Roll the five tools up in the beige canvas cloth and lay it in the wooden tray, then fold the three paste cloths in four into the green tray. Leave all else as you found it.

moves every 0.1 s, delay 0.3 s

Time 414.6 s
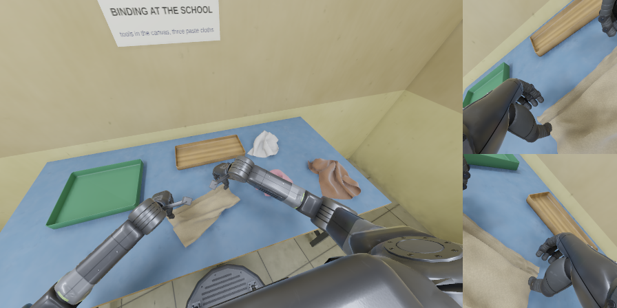C546 R487655348501600498438502579042t515519624i521575625m504576625r487576621l472578609e573617293 L439656314502600499539498408042t515482624i521425625m504424625r487424622l473422609e395618232

R500512501 L499511499
R500509500 L500509499
R500505500 L499505500
R500502500
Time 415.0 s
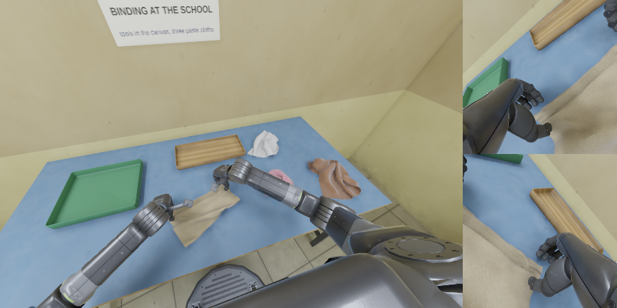C546 R487660349502600499438502578042t515519624i521575625m504576625r487576621l472578609e573617293 L438661314501600499540498408042t515482624i521425625m504424625r487424622l473422609e396619231

hold
hold
hold
hold
hold
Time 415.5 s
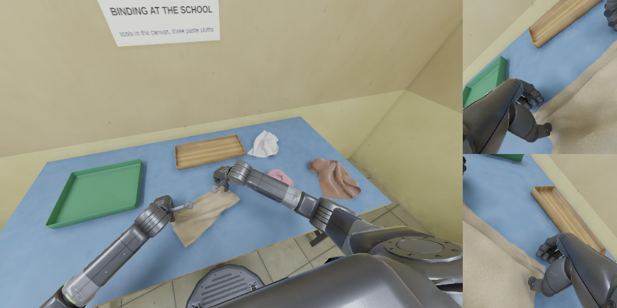C546 R487662349502600499438502578042t515519624i521575625m504576625r487576621l472578609e572617292 L437663314501600499540499408042t515482624i521425625m504424625r487424622l473422609e397619230

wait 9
Rt500504500i500496500m500496500r500496500l500495500 Lt500496500i500504500m500504500r500505500l500503500
Ri500495500r500495500 Lt500495500i500505500m500505500l500504500
Rt500504500i500495500m500496500l500495500 Li500505500m500505500r500505500
Rt500504500i500495500m500496500r500495500l500495500 Lt500495500i500505500m500505500r500505500l500504500
Ri500495500m500496500r500495500l500495500 Lt500496500i500505500m500505500r500505500l500504500
Rt500503500i500495500m500496500l500495500 Lt500496500i500505500m500505500r500505500l500504500
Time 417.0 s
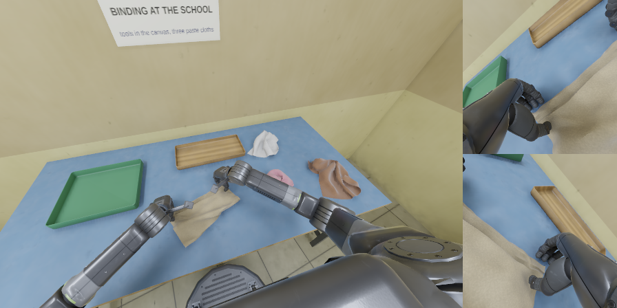C546 R487662349502600499438502578034t515522624i521571625m504572625r487571621l472573609e572617292 L437663314501600499540499408034t515478625i521429625m504428625r488429622l473425609e397619230

Rt500504500i500495500m500496500r500495500l500495500 Lt500495500i500505500m500505500r500505500l500505500
Ri500495500m500496500r500495500l500495500 Lt499495500i500505500m500505500r500505500l500505500
Rt500504500i500495500m500496500l500495500 Lt499495500i500505500m500505500r500505500l500505500
Rt500504500i500495500m500496500r500495500l500495500 Lt500495500i500505500m500505500r500506500l500506500
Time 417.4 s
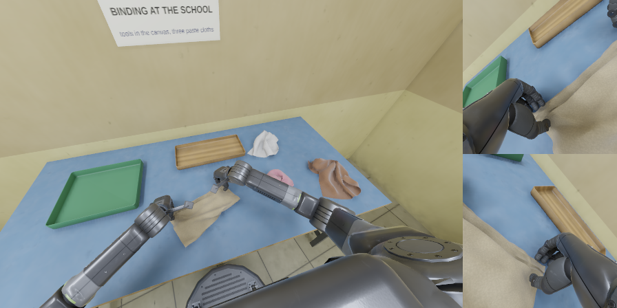C546 R487662349502600499438502578026t515525624i521565625m504567625r487566621l472567609e572617292 L437663314501600499540499408023t516473625i521435625m504434625r488435622l472430609e397619230

Rt500504500i500495500m500496500r500495500l500495500 Lt500495500i500505500m500505500r500506500l500506500
Rt500504500i500495500m500496500r500495500l500495500 Lt500495500i500505500m500505500r500506500l500506500
Rt500504500i500495500m500496500r500495500l500495500 Lt500495500i500505500m500505500r500506500l500506500
Rt500504500i500494500m500495500r500495500l501495500 Lt500495500i500506500m500505500r500506500l500506500
